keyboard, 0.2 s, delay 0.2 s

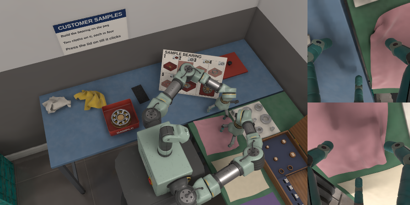R 481 1504 710, -9 100 -3, 75 5 -66, 106, tips 0 -61 147, 52 30 147, -52 30 147. L 437 1521 907, -6 100 8, 58 10 -81, 110, tips 0 63 146, 54 -32 147, -54 -31 147. Base. Camera 1560, 0 84 54, 100 -1 0

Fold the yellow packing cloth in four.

R> f8 z4 L> f3
